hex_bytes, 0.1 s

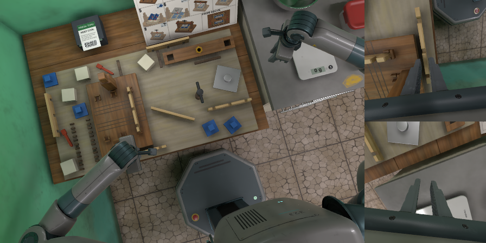R 354 1033 359, 1 100 0, 26 0 97, 24. L -180 1116 -19, 0 100 0, 25 0 -97, 18. Base. Camera 1199, 0 100 10, 100 0 0

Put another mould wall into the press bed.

800800800800800800CF680480284F800800800DB2800800800
